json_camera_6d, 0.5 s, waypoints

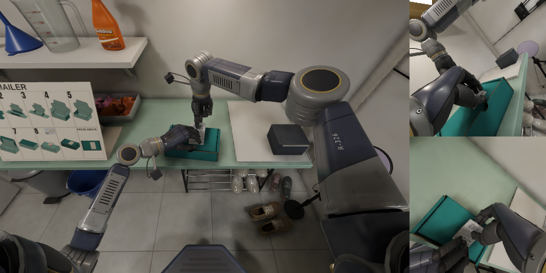R -28 -50 646, -4 94 34, 8 -34 94, 12, tips 15 33 124, 24 60 126, 6 61 125, -10 40 66, -21 39 59. L -33 24 612, 58 20 79, -62 74 26, 11, tips 18 -30 126, 21 -56 126, 4 -56 125, -12 -57 122, -28 -58 109. Base. Head 0 49. Camera 560, 0 -66 -75
{"right": {"position": [-0.028, -0.050, 0.646], "rotation": [-0.996, -0.069, 0.062, 0.081, -0.336, 0.938], "gripper": 0.012, "thumb": [0.015, 0.033, 0.124], "index": [0.024, 0.060, 0.126], "middle": [0.006, 0.061, 0.125], "ring": [-0.010, 0.040, 0.066], "little": [-0.021, 0.039, 0.059]}, "left": {"position": [-0.033, 0.024, 0.612], "rotation": [0.534, 0.639, -0.554, -0.619, 0.741, 0.259], "gripper": 0.011, "thumb": [0.018, -0.030, 0.126], "index": [0.021, -0.056, 0.126], "middle": [0.004, -0.056, 0.125], "ring": [-0.012, -0.057, 0.122], "little": [-0.028, -0.058, 0.109]}, "base": [0.000, 0.000, 0.000], "head": [-0.001, 0.851]}

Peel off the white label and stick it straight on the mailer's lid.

{"right": {"position": [-0.030, -0.040, 0.650], "rotation": [-0.996, -0.068, 0.062, 0.082, -0.336, 0.938], "gripper": 0.012, "thumb": [0.015, 0.033, 0.124], "index": [0.024, 0.060, 0.125], "middle": [0.006, 0.061, 0.125], "ring": [-0.010, 0.040, 0.066], "little": [-0.021, 0.039, 0.059]}, "left": {"position": [-0.037, 0.022, 0.604], "rotation": [0.532, 0.640, -0.554, -0.622, 0.740, 0.257], "gripper": 0.018, "thumb": [0.016, -0.024, 0.127], "index": [0.021, -0.056, 0.126], "middle": [0.004, -0.055, 0.125], "ring": [-0.012, -0.057, 0.122], "little": [-0.028, -0.058, 0.109]}, "base": [0.000, 0.000, 0.000], "head": [0.000, 0.851]}
